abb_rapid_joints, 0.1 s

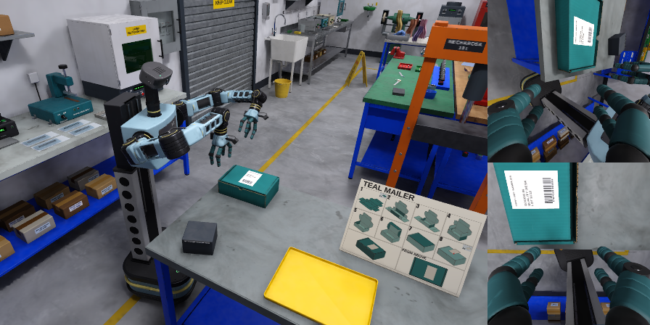R joints 117 27 -96 106 -65 90 3, 396 -43 197, 0 0 -100, -27 -96 0, 80, tips 19 -48 131, 19 49 131, -19 48 131, -19 -48 131. L joints 94 64 -81 89 -47 93 -74, 459 226 212, -18 -65 -74, -20 -72 67, 79, tips 19 48 131, 19 -48 131, -19 -48 131, -19 48 131. Torso joints 624. Base. Camera 765 -1292 950, -17 84 -51, 98 21 2
T_ROB_R: MoveAbsJ [117.1,27.0,-96.0,105.6,-65.3,89.9,2.8], vmax, fine, tool0;
T_ROB_R: g_MoveTo 80.0;
T_ROB_R: Set_thumb [18.9,-47.7,130.6];
T_ROB_R: Set_index [18.6,48.5,130.9];
T_ROB_R: Set_middle [-18.6,48.2,130.9];
T_ROB_R: Set_ring [-18.6,-48.5,131.2];
T_ROB_L: MoveAbsJ [94.3,63.6,-80.7,88.6,-47.1,93.1,-74.0], vmax, fine, tool0;
T_ROB_L: g_MoveTo 79.4;
T_ROB_L: Set_thumb [18.6,47.8,130.9];
T_ROB_L: Set_index [18.6,-47.8,130.9];
T_ROB_L: Set_middle [-18.6,-47.9,130.9];
T_ROB_L: Set_ring [-18.6,47.7,131.2];
Set_torso [623.9];
Set_base [0.0,0.0,0.0];

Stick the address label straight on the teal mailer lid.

Stop;
